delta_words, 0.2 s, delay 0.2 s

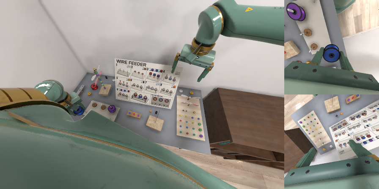R 203 317 314, 0 100 0, -89 0 45, 110. L -375 523 223, 0 100 0, -69 0 -73, 49. Base. Head 27 57. Camera 641, 0 84 54, 100 0 0

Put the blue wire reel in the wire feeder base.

R right 0 L right 76 down 3 away 52 tipaway 0 close 10 B500500500
